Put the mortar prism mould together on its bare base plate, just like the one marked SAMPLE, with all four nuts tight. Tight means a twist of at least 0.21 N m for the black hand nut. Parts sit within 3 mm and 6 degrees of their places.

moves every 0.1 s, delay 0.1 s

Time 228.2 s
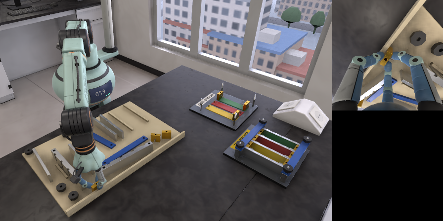C535 R441670389505600496424506565019t500482648i515510647m487509648e419583472

Rt500506498i496497498m504496497
R500500500t500510496i492494496m507495495
R500499500t500513495i489493494m509493493
R500497500i492494496m508492494
R500494500t500510495i493494496m508492494
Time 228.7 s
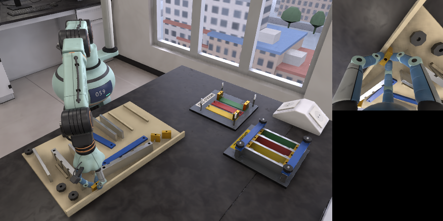C535 R441670389505600497424506565012t500483647i511508645m492508646e419583472

R500493500i495494497
R500492500i496494497
R500490500m505492496
R500489500
R500491500
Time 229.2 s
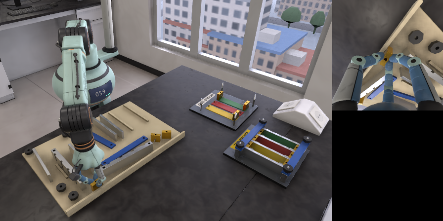C535 R441667389505600497424506565010t500483647i509508644m494508645e419581473

R500495500
hold
Ri497494497m504491496
hold
R500498501
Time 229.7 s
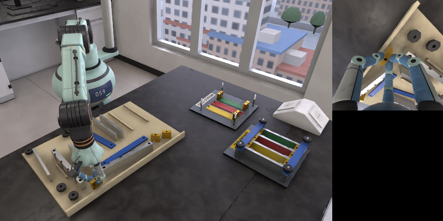C535 R441664389505600497424506565010t500483647i509507644m494507645e419580473

R500491501t500511495i498493498
R501483501500499500500
R504475505500496500500
R510470511500492500500
R521470521500484500500
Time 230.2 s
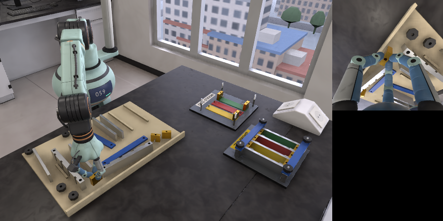C535 R442658390505600497422506563010t500483647i509507644m494507645e419575474

R529476531500477500500m503491497
R534483536500473500500
R535489537500472500500
R536495538501471500500
R536498538501471500500
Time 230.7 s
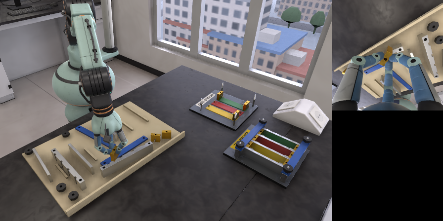C535 R458646407506600498403506525009t500483647i509507644m494507645e426556485

R537499538500471499500
R537499539500471499500
R535500538501472500500
R535500538501472500500t500512495i499493498m502491497
R536500538501471499500
